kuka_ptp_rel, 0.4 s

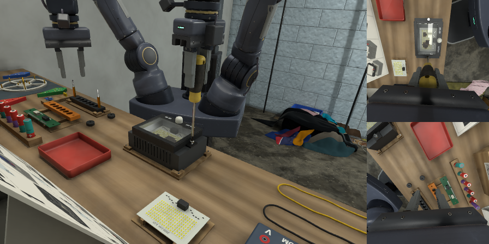R joints 25 15 41 96 -29 80 -23, 423 -229 973, 0 0 -100, 72 -70 0, 39. L joints -21 24 -4 77 -17 86 -93, 481 151 1019, 0 -1 -100, -92 39 -1, 33. Torso joints 405. Base. Camera 978 285 1163, -86 -27 -43, -32 94 5

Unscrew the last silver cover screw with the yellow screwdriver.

L: PTP_REL {A1 -4.40, A2 0.66, A3 -6.74, A4 -0.62, A5 2.90, A6 -0.12, A7 40.97}
L: GRIP(0.0)
